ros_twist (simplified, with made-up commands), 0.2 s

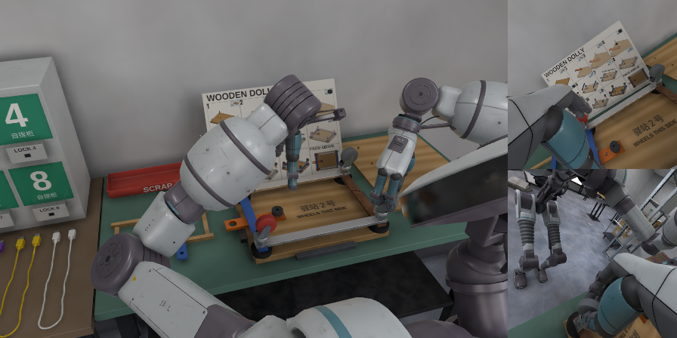R 600 -165 127, 0 1 -100, -59 81 1, 18, tips 22 37 153, 31 75 154, 6 75 154. L 688 85 213, 0 0 -100, -100 0 0, 119, tips 21 14 152, 30 -130 154, 6 -130 154. Base. Camera -89 341 771, 80 -19 -57, -25 -97 -3

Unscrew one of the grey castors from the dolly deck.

right_twist: {linear: {x: 0.004, y: -0.005, z: 0.000}, angular: {x: 0.01, y: -0.01, z: 0.71}}
right_gripper: {position: 0.003}
right_thumb: {thumb_x: 0.000, thumb_y: 0.000, thumb_z: 0.000}
right_index: {index_x: 0.000, index_y: 0.000, index_z: 0.000}
right_middle: {middle_x: 0.000, middle_y: 0.000, middle_z: 0.000}
left_twist: {linear: {x: 0.000, y: 0.000, z: 0.000}, angular: {x: 0.00, y: 0.00, z: 0.00}}
left_gripper: {position: 0.119}
left_thumb: {thumb_x: 0.000, thumb_y: 0.000, thumb_z: 0.000}
left_index: {index_x: 0.000, index_y: 0.000, index_z: 0.000}
left_middle: {middle_x: 0.000, middle_y: 0.000, middle_z: 0.000}
cmd_vel: {linear: {x: 0.000, y: 0.000}, angular: {z: 0.00}}
